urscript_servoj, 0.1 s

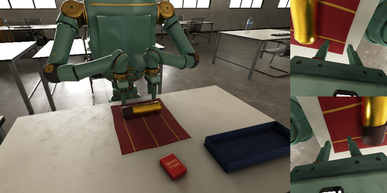R joints 48 26 -75 122 92 -129 41, 312 -73 44, 0 0 -100, 100 0 0, 46. L joints 41 26 -67 124 95 -139 41, 314 86 51, 0 0 -100, -100 0 0, 50. Torso joints 302. Base. Camera 1029 -187 461, -83 27 -48, 31 95 0
servoj([0.8328, 0.4598, -1.3171, 2.1301, 1.6038, -2.2489, 0.7089]) # right
rq_move(148) # right
servoj([0.7091, 0.4612, -1.1640, 2.1642, 1.6618, -2.4219, 0.7229]) # left
rq_move(139) # left
set_torso([0.302])
set_base([0.000, 0.000, 0.0000])

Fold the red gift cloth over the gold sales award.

servoj([0.7927, 0.4579, -1.3099, 2.1008, 1.5375, -2.2157, 0.6549]) # right
servoj([0.6436, 0.4327, -1.1398, 2.1171, 1.5682, -2.3957, 0.6479]) # left
rq_move(148) # left
